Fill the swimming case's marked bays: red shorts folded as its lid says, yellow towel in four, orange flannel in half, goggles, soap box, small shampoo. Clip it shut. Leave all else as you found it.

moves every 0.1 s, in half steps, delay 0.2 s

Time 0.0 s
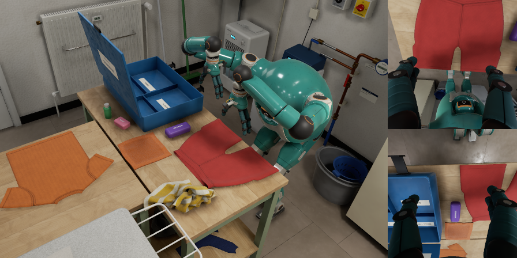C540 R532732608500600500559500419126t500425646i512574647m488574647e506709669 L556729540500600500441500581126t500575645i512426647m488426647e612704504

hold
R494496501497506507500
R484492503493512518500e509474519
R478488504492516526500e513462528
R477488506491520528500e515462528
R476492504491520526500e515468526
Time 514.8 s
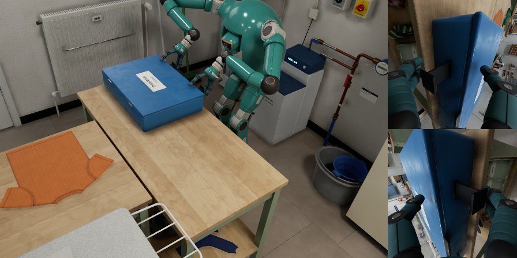C540 R474760711437564457553576536109t500436645i512562647m488562647e469690789 L517760648437564457447423464109t500564645i512437647m488438647e605733620

hold
hold
hold
R500496498 L500496500
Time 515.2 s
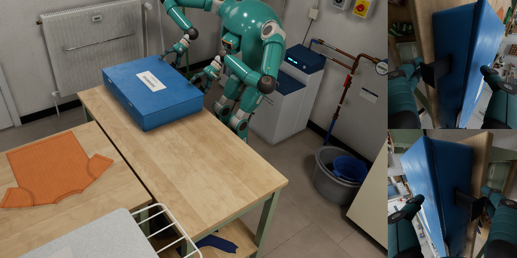C540 R473760713437564457553576537109t500436645i512562647m488562647e469689791 L516760649437564457447423464109t500564645i512437647m488438647e603732620

R500492498 L500492500
R501490496 L500488502
R502490498 L500488502
R502490498 L500488500
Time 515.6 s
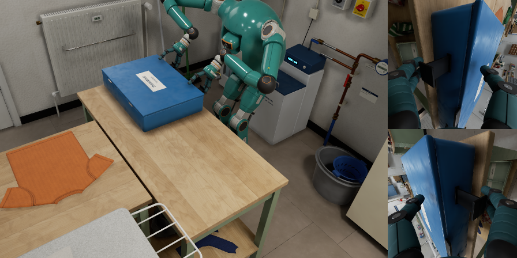C540 R473759712437565457553576537109t500436645i512562647m488562647e469688791 L516759650437564457447424464109t500564645i512437647m488438647e603732620

R502488498 L502488500m500499499
R500488498m500500499 L502488500
R498488498i500500499 L500488498
R498488498 L498488498
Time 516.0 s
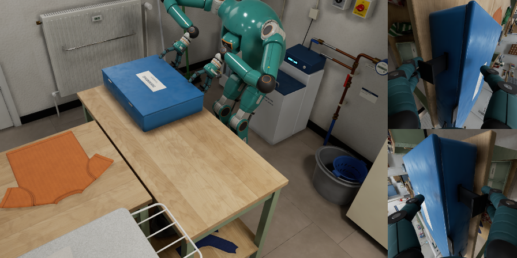C540 R473757712437564457553576537110t500436645i512563647m488563647e469687791 L517756650437564457447423464110t500564645i512437647m488437646e602731619

R500488498 L500488498
R500488498 L500488500
R500488498 L498488498i500501500
R500488498i500500501m500500501 L496488499
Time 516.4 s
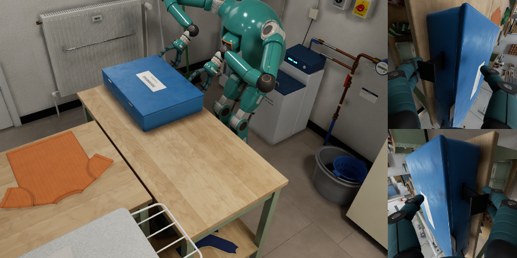C540 R473754712437564457553576537110t500436645i512563646m488563646e469685792 L517754649437564457447424464110t500564645i512437647m488437646e602729619

R498488498 L497488496
R498488498 L498488498
R497488496i500499500m500499500 L498490498
R495490497 L496490499i500501500
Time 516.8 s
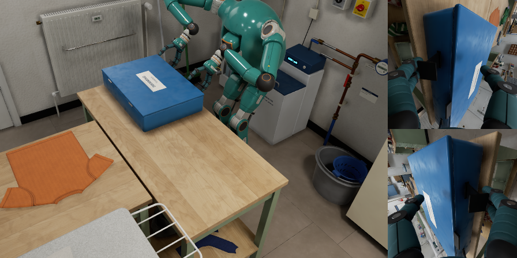C540 R473751711437564457553576537111t500436645i512564647m488564647e469684792 L516751649437564457447424464110t500564645i512437647m488437646e601728619

R493490497 L495488495
R493490497 L495488495
R493490497 L493490497
R493490497 L493490497
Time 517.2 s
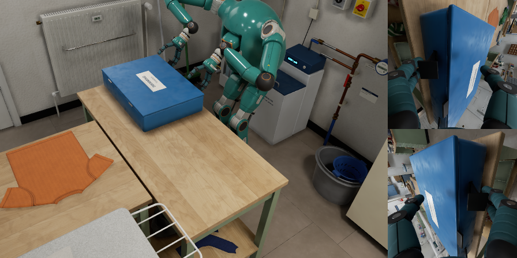C540 R471749710437564457553576537110t500436645i512563646m488563646e470682793 L515749648437564457447424464110t500564645i512437646m488437646e600727618

R493490497 L495490495
R493492497 L495492495
R495492495 L495492495
R495490495 L493492495
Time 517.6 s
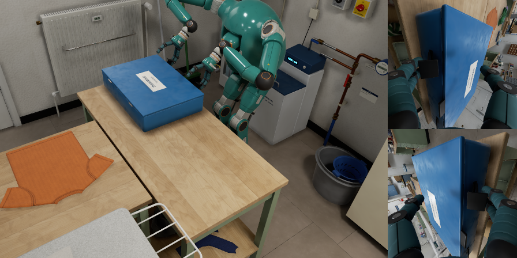C540 R470747710437565457553576536110t500436645i512563646m488563646e470681794 L514747647437564457447424464110t500564645i512437646m488437646e599726618

R495490495 L493490495
R495492493 L493492495
R495494493 L493492495
R495494493 L493492495
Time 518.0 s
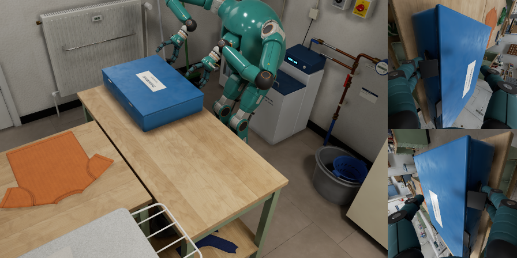C540 R469745708437564457553576536110t500436645i512563646m488563646e470680793 L512745646437564457447424464110t500564645i512437646m488437646e598725618

R493494493 L491494496
R493494495 L493496495
R493496495 L493496495
R493496497 L493496495
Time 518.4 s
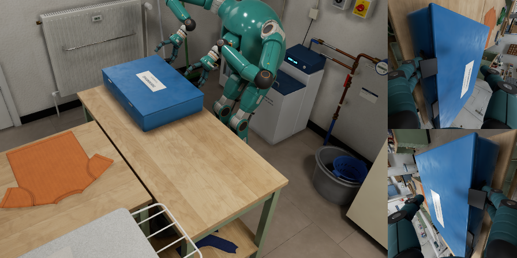C540 R467744707437564457553576537110t500436645i512563646m488563646e470679793 L511744645437564457447423464110t500564645i512437646m488437646e598724618

R493496497 L493498497
R495496497 L496498499
R497498496 L496498499
R497500496 L496500499
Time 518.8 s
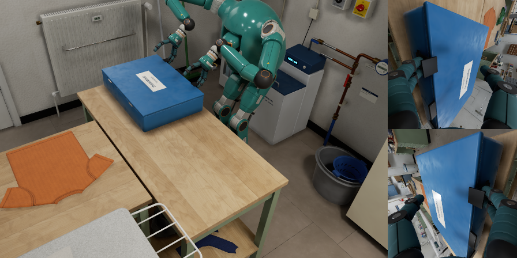C540 R466743707437565457553576537110t500436645i512563646m488563646e470678793 L510743645437564457447424464110t500564645i512438646m488437646e597723618

R495500497 L496500499
L498500498
Ri500498501m500498501
Li500500501
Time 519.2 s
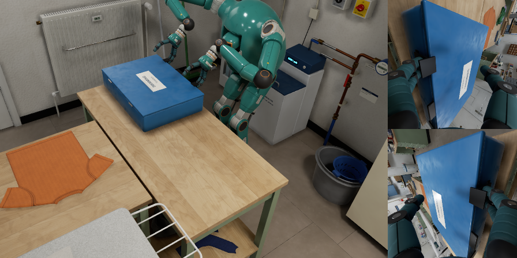C540 R466743706437565457553576537112t500436645i512565646m488565646e470678793 L509743644437564457447424464110t500564645i512437646m488437646e597723618

R498500498i500497501m500497501
hold
R502502500i500496501m500496501 L502502502i500501500
R505504503500500500500 L507504505
R507504507i500496501 L509506506502500498500
R510504510502500498500i500498501 L511506506t500501500i500499499
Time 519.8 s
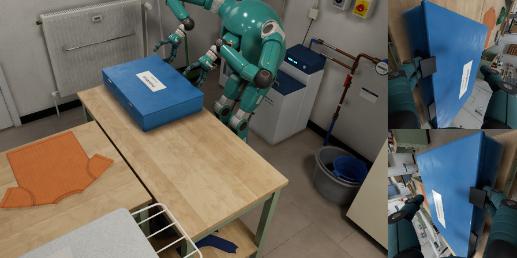C540 R467743707437565457554576537109t500436645i512562647m488562647e470678793 L510744645437565457447424464110t500564645i512438647m488437646e597724618

R510506510505502493500i500501500m500501500 L513504506505500493500
R508504511506502491500t500499500i500503499m500503499e504484501 L515502505508500488500i500499500
R508504511508500488500e505482505 L513502504508500486500
R506504513510500486500i500503500m500503500 L513502504508500486500t500501500i500499500m500499500
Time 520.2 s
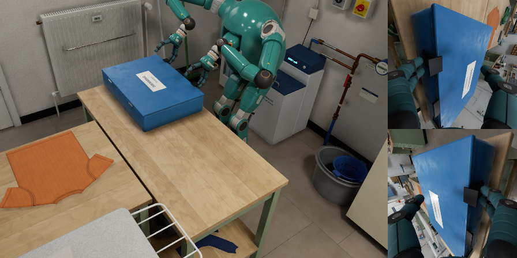C540 R469744709440569459557573539109t500436645i512562647m488562647e471677794 L512744646440569459443428461111t500565645i512437646m488437646e597723618

R503498514510500486500i500502500 L512496500510500486500i500499500
R498484513510500486500t500499500 L513484494510498488500t500502500i500498500m500498500
R497480515510500486500t500498500i500501500m500501500 L515480493510498488500
R497478517508500486500i500502500m500502500 L515478493508500486500m500498500e501472492
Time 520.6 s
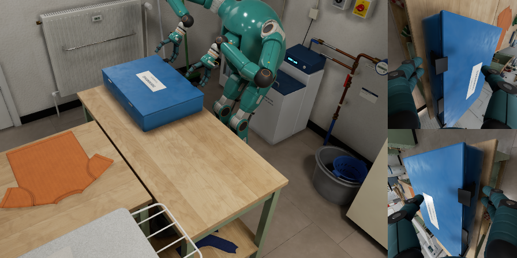C540 R469744712447577464564564544113t500434645i512565647m488565647e472674797 L515743646447577464437436456114t500566645i512435647m488436646e597721617

R495478517508500488500 L513478492508502486500t500501500i500499500e500466490
R497478515510500488500t500498501i500502500m500502500 L511480492510500486500t500501500i500499500e502464489
R495470519510500486500 L516472487510500486500t500502500i500498500m500498500e508454488
R490456524510500486500t500498500i500502500m500501500 L521460480510500486500e518438487
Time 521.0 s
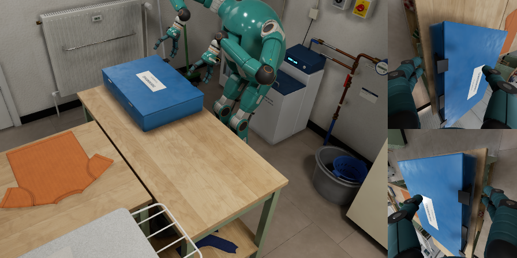C540 R469740715455584470569554547118t500432645i512567647m488567647e474670802 L519739645455584469431446453117t500568645i512434646m488434646e597714615

R489454530511500484500t500498500m500502500 L523456482511500484500t500502500i500498500m500498500e520434488
R491452528511500484500t500498500i500502500m500502500 L523454482511500484500e517436493
R491452528511500484500t500498500m500502500 L521452482511500484500t500502500i500498500m500498500e515436495
R489458530512500486500i500501500 L521456482509500484500i500498500e514440497
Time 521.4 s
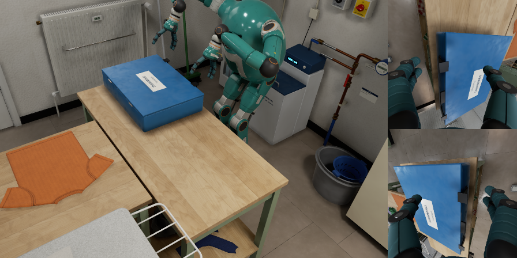C540 R467729722466591477575541552124t500429646i512570646m488570647e477665808 L524729641466591477425459449122t500570645i512431646m488431646e601701613

R493468519506500491500 L514466487506500491500e512462498
hold
hold
hold
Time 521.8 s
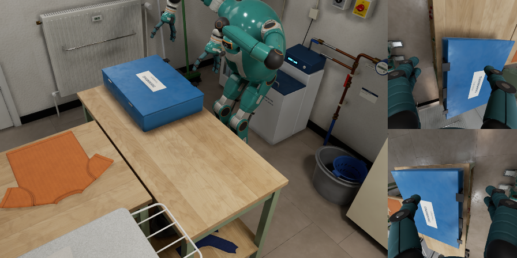C540 R466724726472594481577534553125t500428646i512571646m488571647e478663811 L527724639472594481422466447125t500572645i512429646m488429646e603693612

L500500500
hold
hold
hold
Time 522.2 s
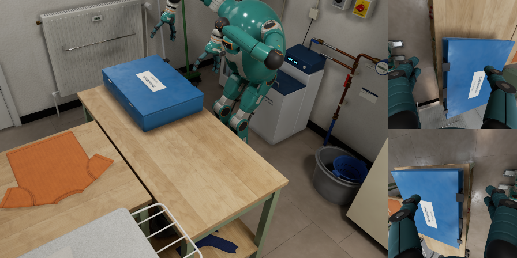C540 R466723725471594481577534553125t500428646i512571646m488571647e478663811 L527724639472594481422466447125t500572645i512429646m488429646e603693612

hold
hold
hold
hold
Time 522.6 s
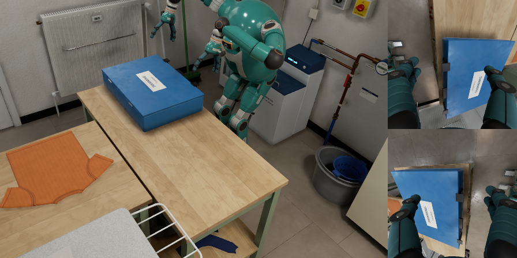C540 R466724725471594481577534553125t500428646i512571646m488571647e478663811 L527724638472594481422466447125t500572645i512429646m488429646e603693612

done
